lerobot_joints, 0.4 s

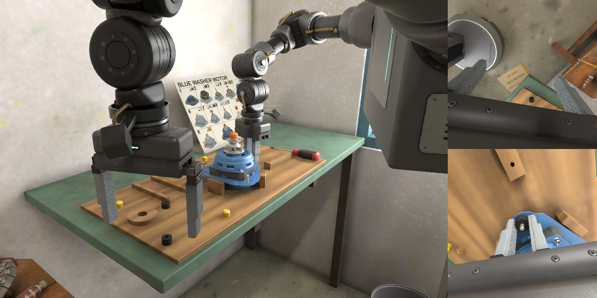R joints 93 54 -118 118 -66 -10 96, 420 -361 65, 0 0 -100, -82 57 0, 21. L joints 113 41 -114 130 -72 7 86, 420 271 205, 0 0 -100, 100 1 0, 110. Torso joints 765. Base. Camera 217 611 430, 27 -91 -32, -96 -29 -1
{"right_j1.pos": 92.6, "right_j2.pos": 53.5, "right_j3.pos": -117.8, "right_j4.pos": 117.5, "right_j5.pos": -66.1, "right_j6.pos": -10.3, "right_j7.pos": 96.1, "right_grip.pos": 19, "left_j1.pos": 112.6, "left_j2.pos": 41.4, "left_j3.pos": -114.2, "left_j4.pos": 129.7, "left_j5.pos": -72.4, "left_j6.pos": 7.4, "left_j7.pos": 86.2, "left_grip.pos": 100, "t1.pos": 765.3, "forward.pos": 0.0, "left.pos": 0.0, "turn_left.pos": 0.0}

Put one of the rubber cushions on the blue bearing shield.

{"right_j1.pos": 92.5, "right_j2.pos": 53.5, "right_j3.pos": -117.8, "right_j4.pos": 117.5, "right_j5.pos": -66.0, "right_j6.pos": -10.4, "right_j7.pos": 96.0, "right_grip.pos": 32, "left_j1.pos": 112.7, "left_j2.pos": 41.4, "left_j3.pos": -114.2, "left_j4.pos": 129.7, "left_j5.pos": -72.4, "left_j6.pos": 7.4, "left_j7.pos": 86.2, "left_grip.pos": 100, "t1.pos": 765.2, "forward.pos": 0.0, "left.pos": 0.0, "turn_left.pos": 0.0}
